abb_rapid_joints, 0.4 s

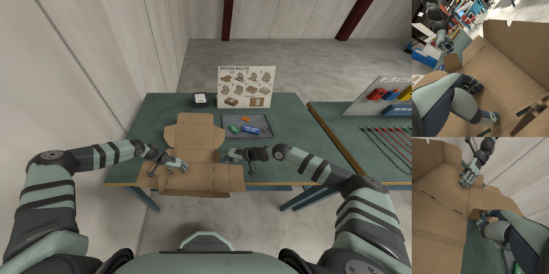R joints 63 52 97 99 33 0 -115, 498 -124 915, 9 17 -98, 48 86 19, 0, tips 28 66 79, 25 94 102, 4 34 54, -8 32 50. L joints 85 44 62 90 29 -20 -121, 458 151 874, -5 -1 -100, -13 99 -1, 58, tips 13 -3 104, 18 -73 105, 4 -73 104, -10 -75 102. Torso joints 828. Base. Head 0 50. Camera 127 -1 1557, 64 0 -77, 0 -100 0
T_ROB_R: MoveAbsJ [63.5,52.2,96.6,98.5,32.5,-0.3,-114.8], vmax, fine, tool0;
T_ROB_R: g_MoveTo 0.0;
T_ROB_R: Set_thumb [27.8,66.0,79.2];
T_ROB_R: Set_index [25.1,93.6,101.7];
T_ROB_R: Set_middle [4.3,33.6,53.7];
T_ROB_R: Set_ring [-8.1,31.5,49.7];
T_ROB_L: MoveAbsJ [85.5,44.3,61.6,90.4,28.9,-20.5,-121.1], vmax, fine, tool0;
T_ROB_L: g_MoveTo 57.7;
T_ROB_L: Set_thumb [13.2,-2.5,103.9];
T_ROB_L: Set_index [17.5,-72.7,105.3];
T_ROB_L: Set_middle [3.8,-72.9,103.9];
T_ROB_L: Set_ring [-10.3,-74.9,102.3];
Set_torso [828.0];
Set_base [0.0,0.0,0.0];
Set_head [0.1,50.0];

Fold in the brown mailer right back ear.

T_ROB_R: MoveAbsJ [66.6,44.9,95.7,105.4,39.8,21.6,-94.5], vmax, fine, tool0;
T_ROB_R: Set_thumb [27.8,65.9,79.1];
T_ROB_R: Set_index [26.9,95.3,100.8];
T_ROB_R: Set_middle [4.3,33.5,53.2];
T_ROB_R: Set_ring [-8.5,31.4,49.8];
T_ROB_L: MoveAbsJ [84.3,43.6,61.2,88.8,28.4,-20.9,-121.4], vmax, fine, tool0;
T_ROB_L: g_MoveTo 55.8;
T_ROB_L: Set_thumb [12.3,-5.4,104.0];
T_ROB_L: Set_index [17.6,-74.1,105.3];
T_ROB_L: Set_middle [3.1,-73.4,105.2];
T_ROB_L: Set_ring [-10.4,-74.7,102.3];
Set_base [0.0,-0.1,0.0];
Set_head [0.0,49.9];
